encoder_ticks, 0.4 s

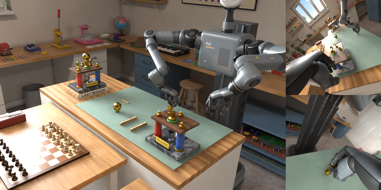R joints 52 79 -78 129 112 -53 -80, 333 -153 58, -3 4 -100, -55 83 5, 0, tips 17 41 122, 24 58 124, 6 56 123, -13 42 57. L joints 70 84 -64 91 129 -69 -58, 581 312 272, 0 0 -100, -25 97 0, 22, tips 17 -28 123, 25 -66 125, 6 -66 124, -13 -40 67. Torso joints 650. Base. Camera 1521 832 799, -63 -66 -40, -73 68 2
2636,2945,1162,3517,3325,1442,1139,0,17,41,122,24,58,124,6,56,123,-13,42,57,2842,3005,1321,3082,3514,1261,1386,22,17,-28,123,25,-66,125,6,-66,124,-13,-40,67,650,0,0,2048

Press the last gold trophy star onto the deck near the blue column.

2661,2958,1194,3543,3335,1479,1257,0,21,65,109,23,44,118,6,44,117,-13,41,57,2842,3005,1321,3082,3514,1261,1386,22,17,-28,123,25,-66,125,6,-65,124,-13,-40,67,650,0,0,2048
